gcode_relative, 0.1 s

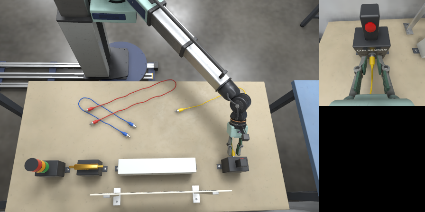R 586 -831 62, 2 -76 -65, -100 -2 -1, 27. Camera 189 -984 1073, 7 34 -94, 100 -2 6

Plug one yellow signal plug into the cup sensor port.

G91 G1 X-0.2 Y-0.1 Z0.0 A0.0 B0.0 C0.0 S31.5
